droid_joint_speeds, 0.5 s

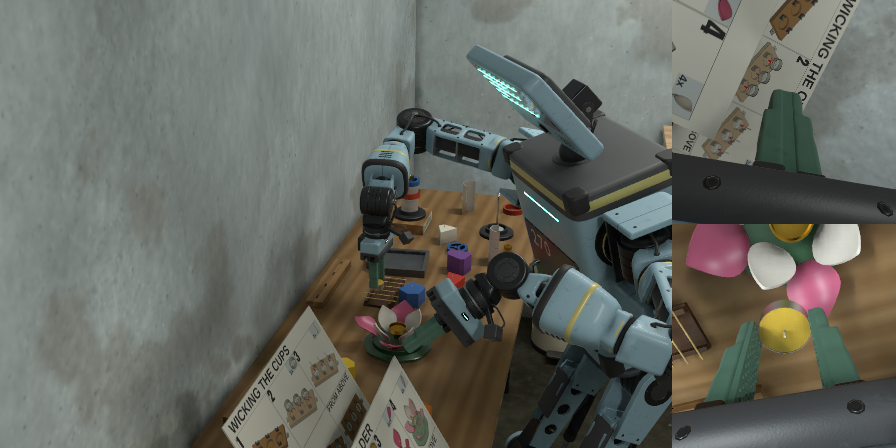R joints 122 49 -115 113 -86 73 -84, 442 -236 167, 0 1 -100, 56 83 1, 36. L joints 92 75 -63 127 -128 64 -37, 530 333 341, 82 -7 -57, 57 -4 82, 0. Torso joints 473. Base. Camera 889 1475 1096, -18 -90 -40, -98 21 -2

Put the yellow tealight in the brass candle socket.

[-0.19, -0.21, -0.08, 0.16, -0.28, -0.19, 0.44, 1.00, 0.01, 0.00, 0.00, 0.01, 0.00, 0.00, 0.00, 1.00, -0.001, 0.000, 0.000, 0.000]
